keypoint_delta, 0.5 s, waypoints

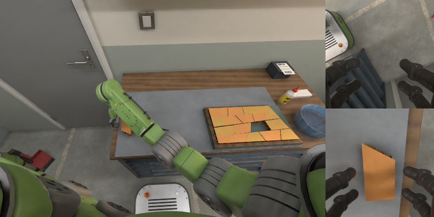R -200 648 343, 0 100 0, -100 0 -8, 67, tips 18 -41 147, 18 41 146, -18 41 147, -18 -42 147. L -532 602 101, 0 100 0, -90 0 44, 56, tips 18 36 146, 18 -36 146, -18 -36 147, -18 37 147. Base. Head -3 56. Camera 721, 0 83 56, 100 0 0

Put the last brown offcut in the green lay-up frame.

R501526500490500498509500500t500505500i500493500m500493500r500507500 L500500500496500502504500498t500499500i500499500m500500500r500500500 B500500500
